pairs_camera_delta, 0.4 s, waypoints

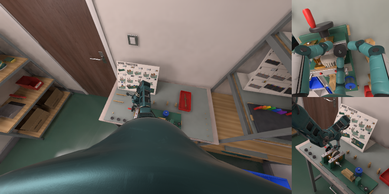R -66 68 879, 0 50 87, 82 -50 29, 37, tips 0 -27 153, 23 13 152, -23 13 152. Base. Camera 919, 0 -50 -87

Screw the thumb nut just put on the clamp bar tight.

position x=+0 y=+0 z=-1 rotation rx=-0.1 ry=-0.5 rz=-0.9 grip=-2 thumb thumb_x=+0 thumb_y=+3 thumb_z=+0 index index_x=-1 index_y=-1 index_z=+1 middle middle_x=+1 middle_y=-1 middle_z=+1 | base forward=+0 left=+0 turn_left=+0.0
